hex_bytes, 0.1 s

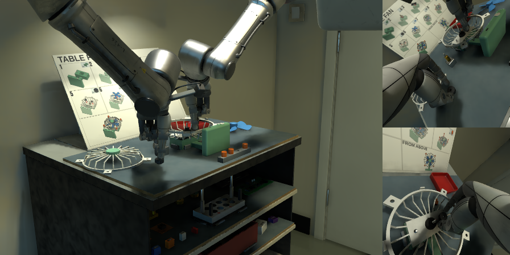R 7 284 1146, 0 100 0, 12 0 99, 14, tips 15 29 135, 16 71 135, 7 47 81, -11 44 72. L -84 297 927, 1 100 1, 33 1 -94, 12, tips 15 -30 134, 17 -68 136, 7 -48 68, -11 -47 60. Camera 346, 0 25 97, 100 2 0

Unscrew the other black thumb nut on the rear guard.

800800800800800800DE88008008008008008008008008008008008008037FE7277FF7F47FFD3B80080080080080080080080081C800802817
